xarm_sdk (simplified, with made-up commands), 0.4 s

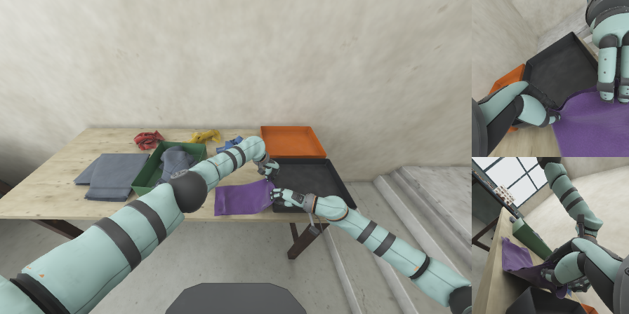R 436 -147 884, 32 54 -78, 39 67 63, 0, tips 13 33 103, 18 44 105, 3 47 104. L 535 -149 885, -15 3 -99, -38 92 8, 1, tips 13 -31 105, 18 -43 106, 3 -46 105. Base. Head 0 40. Camera 115 -2 1429, 71 0 -70, 0 -100 0
right.set_servo_cartesian([435.6, -146.9, 884.2, 141.1, 0.2, 149.4])
right.set_gripper_position(1)
right.move_thumb(12.9, 32.7, 103.1)
right.move_index(17.9, 44.0, 104.6)
right.move_middle(3.2, 46.7, 103.9)
left.set_servo_cartesian([535.3, -148.9, 884.6, 175.2, -7.3, -156.9])
left.set_gripper_position(6)
left.move_thumb(12.7, -31.5, 104.5)
left.move_index(17.8, -43.2, 105.7)
left.move_middle(3.0, -46.1, 104.7)
base.move(0.0, 0.0, 0.0)
head.move(0.0, 40.0)

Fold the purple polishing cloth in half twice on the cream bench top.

right.set_servo_cartesian([436.0, -123.1, 895.5, 149.0, 1.2, 156.9])
right.set_gripper_position(0)
right.move_thumb(14.0, 41.4, 100.3)
right.move_index(17.4, 37.6, 102.2)
right.move_middle(3.2, 45.4, 103.7)
left.set_servo_cartesian([534.1, -121.8, 897.2, 176.9, -6.9, -165.9])
left.set_gripper_position(5)
left.move_thumb(13.0, -39.4, 102.0)
left.move_index(17.1, -37.4, 103.5)
left.move_middle(4.0, -44.1, 104.7)
base.move(-0.1, 0.0, 0.0)
